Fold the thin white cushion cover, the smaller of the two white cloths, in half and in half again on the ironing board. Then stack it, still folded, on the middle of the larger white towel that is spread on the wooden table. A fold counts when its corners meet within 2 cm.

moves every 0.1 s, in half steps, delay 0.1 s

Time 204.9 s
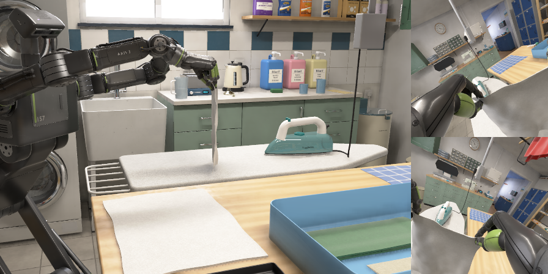C514 R506542585538588529592461499000t511543624i517552625m507545563r490543556l478542551e395527548 L507547631540590484408539491000t510456622i520452623m507455563r490457556l478458551e443543705

hold
hold
hold
hold
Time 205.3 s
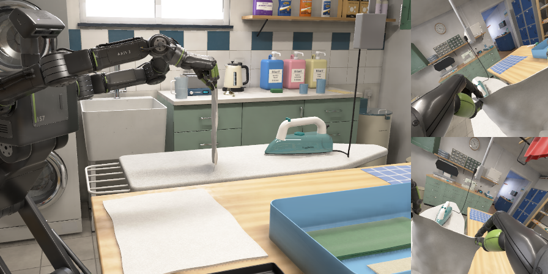C514 R506542585538588529592461499000t511543624i517552625m507545563r490543556l478542551e395527548 L507547631540590484408539491000t510456622i520452623m507455563r490457556l478458551e443543705

hold
hold
hold
R486500499502500500500 L488494500500500502500
R477504502502500502500 L479494502
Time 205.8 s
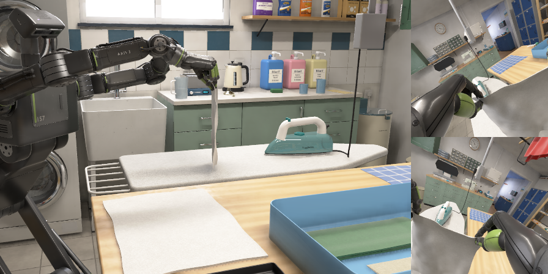C514 R506542585538588529592461499000t511543624i517552625m507545563r490543556l478542551e395527548 L507547631540590484408539491000t510456622i520452623m507455563r490457556l478458551e443543705

R469510500499500504500 L469496502499500504500
R464516499498500508500 L465504501501500506500
R459524500500500510500 L461518501500500510500
R455532500502500513500 L457530500500500512500
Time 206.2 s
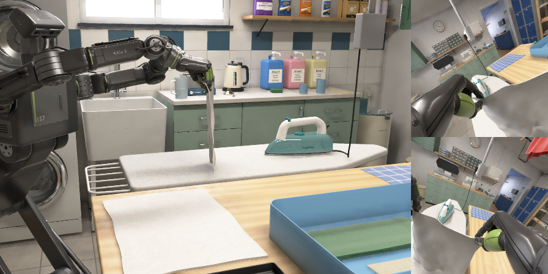C514 R501545585535589529593464498000t511543624i517552625m507545563r490543556l478542551e392525542 L502547632537591484407536491000t510456622i520452623m507455563r490457556l478458551e442543706

R451536501501500515500 L451536501499500514500
R447536500499500516500e481490472 L447536500497500516500e491504515
R443534501501498516500e481490474 L445534502497500518500
R441532501501498516500 L443530501499500516500
